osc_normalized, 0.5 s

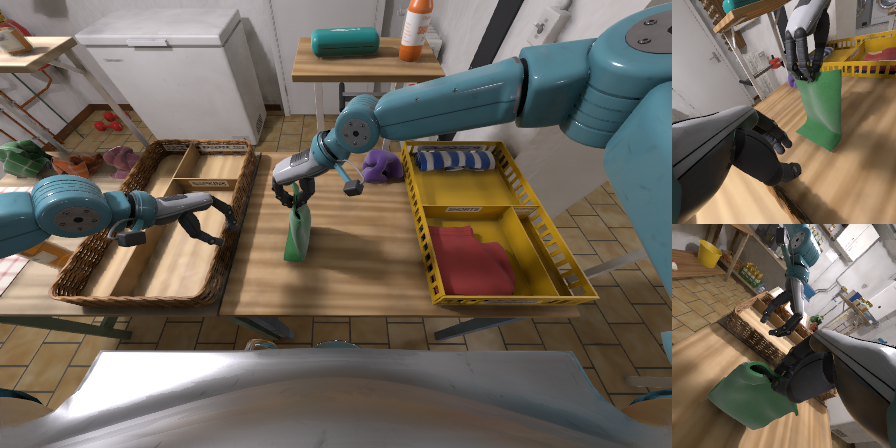R 431 90 197, 1 11 -99, 7 99 11, 2, tips 16 40 123, 21 56 124, 4 57 124. L 376 246 157, -14 -31 -94, -91 42 -1, 26, tips 15 -27 124, 21 -67 125, 4 -67 126. Base. Head 0 57. Camera 127 0 582, 54 0 -84, 0 -100 0

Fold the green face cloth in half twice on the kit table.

[-0.001, 0.053, 0.091, -0.063, 0.009, -0.001, 1.00, 0.000, 0.000, 0.000, 0.000, 0.000, 0.000, 0.000, 0.000, 0.000, 0.000, 0.000, 0.000, 0.000, 0.000, 0.000, 0.46, 0.000, 0.000, 0.000, 0.000, 0.000, 0.000, 0.000, 0.000, 0.000, 0.000, 0.000, 0.000, 0.000, 0.000]
